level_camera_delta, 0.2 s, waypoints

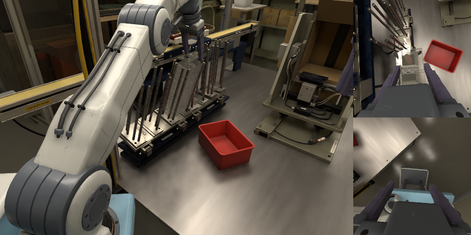R 146 69 123, 0 100 0, 9 0 -100, 80. L 71 263 839, 17 92 35, 76 10 -64, 54. Camera 672, 2 54 84, 100 -3 0

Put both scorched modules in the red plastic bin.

R500500500 L502500499500500500495
